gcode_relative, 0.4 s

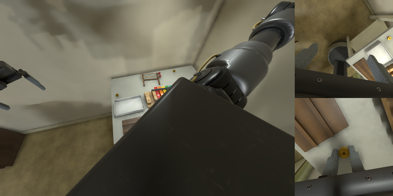R -7 -626 29, 0 0 -100, 61 -80 0, 24. L 590 102 374, 0 0 -100, 0 -100 0, 110. Base. Head -49 57. Camera 96 -53 687, 36 -41 -84, -75 -66 0

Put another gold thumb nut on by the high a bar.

T1 G91 G1 X0.2 Y-0.5 Z18.4 A0.0 B0.0 C0.0 S18.3
